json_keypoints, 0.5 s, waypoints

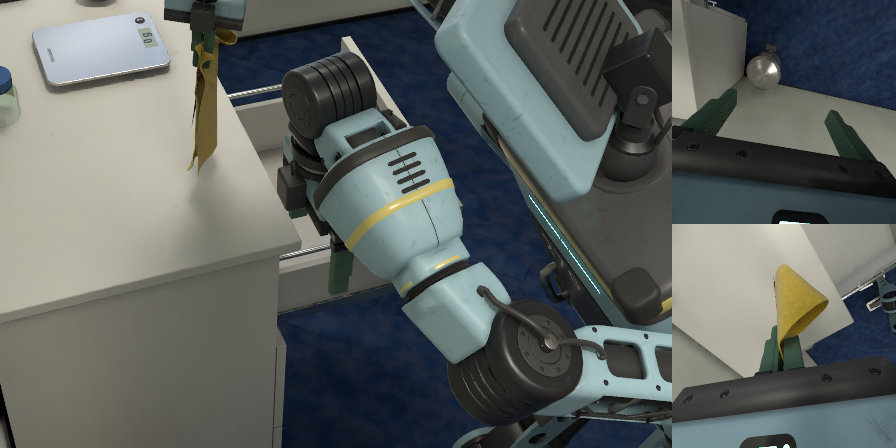R 440 -560 1053, 7 -3 -100, -90 42 -8, 3. L 465 -42 1179, 0 0 -100, 0 100 0, 110. Camera 813 730 2064, -30 -64 -71, -93 37 6
{"right": {"points": [431.6, -556.6, 1172.7, 450.4, -565.1, 1053.9, 429.9, -555.5, 1052.2]}, "left": {"points": [464.7, -41.9, 1299.4, 464.5, 23.1, 1179.4, 464.8, -106.9, 1179.3]}}

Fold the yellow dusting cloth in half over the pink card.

{"right": {"points": [431.7, -556.6, 1172.7, 449.1, -564.5, 1053.8, 431.1, -556.1, 1052.2]}}
